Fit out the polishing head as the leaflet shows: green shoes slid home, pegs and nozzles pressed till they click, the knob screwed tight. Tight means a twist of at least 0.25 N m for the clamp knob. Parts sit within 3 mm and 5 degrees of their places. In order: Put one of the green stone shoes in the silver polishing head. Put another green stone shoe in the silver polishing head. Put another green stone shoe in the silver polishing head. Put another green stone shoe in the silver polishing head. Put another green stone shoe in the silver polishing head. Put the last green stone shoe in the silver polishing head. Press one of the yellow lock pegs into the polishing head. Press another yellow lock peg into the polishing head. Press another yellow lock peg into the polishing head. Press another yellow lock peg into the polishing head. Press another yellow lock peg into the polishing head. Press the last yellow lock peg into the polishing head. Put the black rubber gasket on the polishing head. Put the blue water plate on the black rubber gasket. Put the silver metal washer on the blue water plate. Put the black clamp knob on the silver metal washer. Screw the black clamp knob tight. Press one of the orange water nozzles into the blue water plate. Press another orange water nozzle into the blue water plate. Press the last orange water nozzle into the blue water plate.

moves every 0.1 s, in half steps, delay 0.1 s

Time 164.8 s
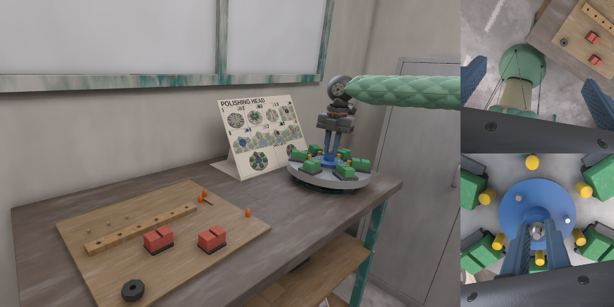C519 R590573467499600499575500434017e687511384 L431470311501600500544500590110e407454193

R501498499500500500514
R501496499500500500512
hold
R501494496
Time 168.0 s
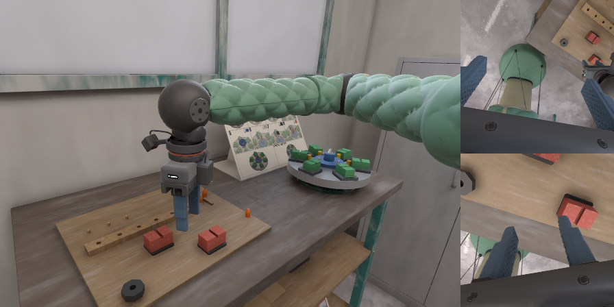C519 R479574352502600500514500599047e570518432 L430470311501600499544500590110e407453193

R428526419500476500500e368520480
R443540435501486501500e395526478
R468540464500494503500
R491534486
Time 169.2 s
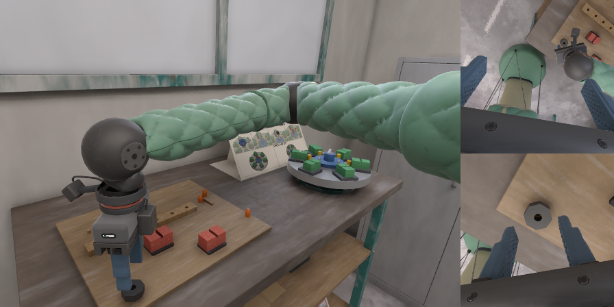C519 R464587335502600500497500600047e548525428 L430470311501600500544500590110e408453194

R501542499500498500500
R501538499
R501524499501500501474
R500510497
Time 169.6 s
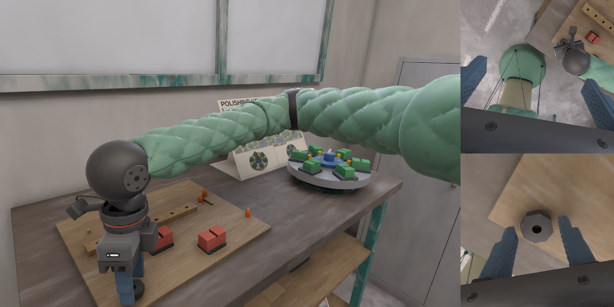C519 R464595336502600500496500600047e549529428 L431470311501600499544500590110e408453194

hold
hold
R501496499
R503482500
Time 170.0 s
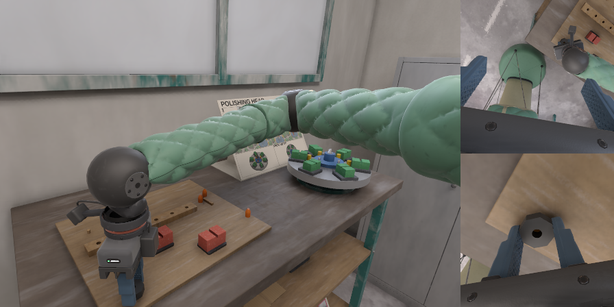C519 R464596336501600500496500600034e548529428 L431470311501600500544500590110e408453194

R507464504500498500500
R523444519500496500500e531470510
R545438540500492500500e563460515
R568448562500484500500
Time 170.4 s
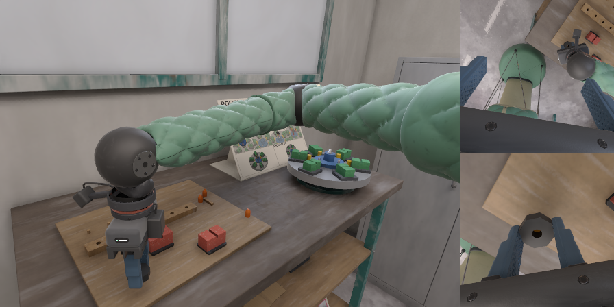C519 R469586341501600500492500600034e557523430 L430470311501600500544500590110e407453194

R586464581500476500500
R587474588501468499500
R586476592501462499500
R585478588500460497500
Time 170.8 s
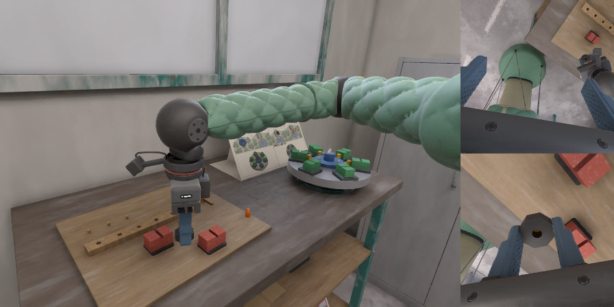C519 R488580360501600501469500595034e590518433 L431470311500600500544500590110e407453194

R586478584501458499500
R586476584501458499500
R589474587501458499500
R589474587500460500500
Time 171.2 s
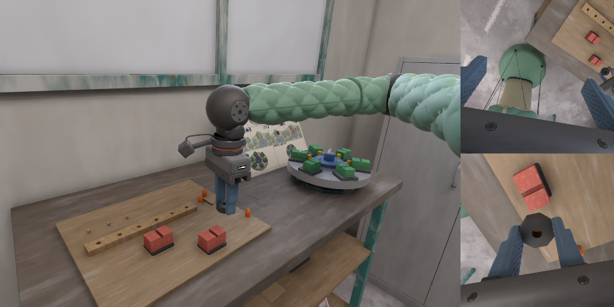C519 R507575380501600501441500580034e624515426 L430470311501600500544500590110e407453193

R587476585500460500500
R584476585501460499500
R583474590503458500500e600498449 Le497508511
R582474585501458501500e588504448
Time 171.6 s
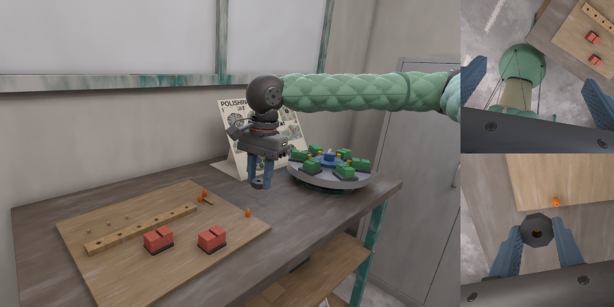C519 R526570400501600501419500558034e651513414 L431470311500600500544500590110e407454193

R585474588500460500500e583502447
R586476590501460499500e572498450
R585476591501458499500e560500454
R585474588503458500500e553500456
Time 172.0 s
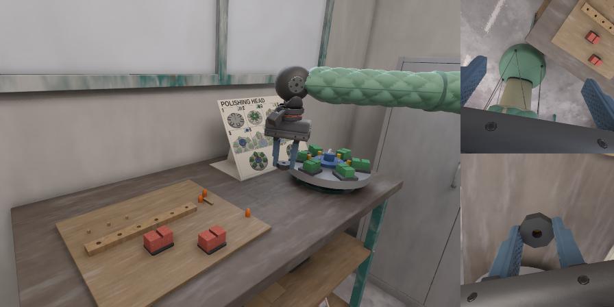C519 R545566421500600501405500530034e669513402 L431470311501600500544500590110e407454193

R586476584503460500500e548500458
R590478585500458500500e541502462
R589478584500458500500e530500468
R589478587501460499500e525496474
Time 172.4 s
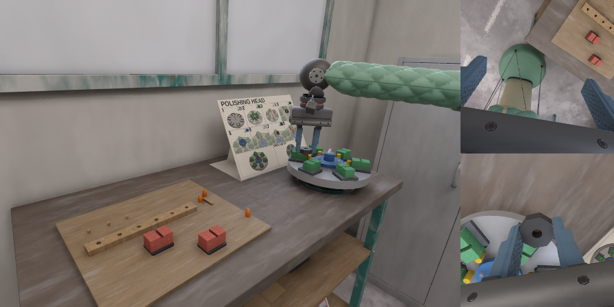C519 R564561440499600501400499499034e680513391 L431470311500600500544500590110e407454193

R589476587503462500500e522498477
R586478587503466500500e515502484
R583484584501472499500e507500493
R568506570501482499500e501498499
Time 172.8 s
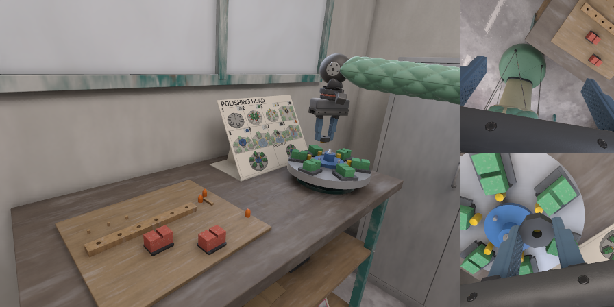C519 R583558460499600501403499474034e685513386 L431470311500600500544500590110e407454193

R550528552501490499500e500500503
R526536528
R510532510
R503518500
